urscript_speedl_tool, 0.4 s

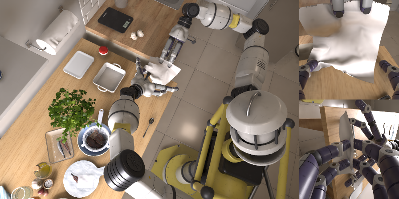R 239 1164 767, -34 65 -69, -29 -76 -58, 0, tips 29 -7 235, 29 17 236, -29 14 236, -29 -11 235. L 188 1252 705, 56 47 68, 77 0 -63, 202, tips 29 159 208, 29 -164 206, -29 -102 233, -29 99 234. Camera 1295, 10 91 39, 99 -11 0

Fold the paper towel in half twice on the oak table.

speedl(in_tool([0.000, 0.000, 0.000, 0.00, 0.00, 0.00]), a=5) # right
rq_move(255) # right
set_thumb([0.000, 0.000, 0.000]) # right
set_index([0.000, 0.000, 0.000]) # right
set_middle([0.000, 0.000, 0.000]) # right
set_ring([0.000, 0.000, 0.000]) # right
speedl(in_tool([0.000, 0.000, 0.000, 0.00, 0.00, 0.00]), a=5) # left
rq_move(0) # left
set_thumb([0.000, 0.000, 0.000]) # left
set_index([0.000, 0.000, 0.000]) # left
set_middle([0.000, 0.000, 0.000]) # left
set_ring([0.000, 0.000, 0.000]) # left
